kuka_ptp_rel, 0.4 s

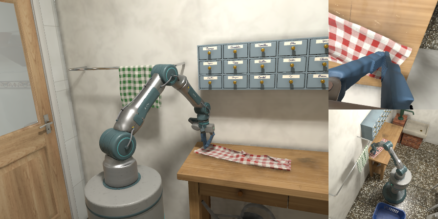R joints 70 44 91 -5 43 -10, 228 -584 892, -4 -6 -100, 83 56 -7, 0. Torso joints 186. Camera -977 180 1509, 90 -37 -25, -40 -92 -7

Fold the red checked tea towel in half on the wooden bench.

PTP_REL {A1 -1.03, A2 3.06, A3 -1.33, A4 -0.02, A5 -1.28, A6 1.60}
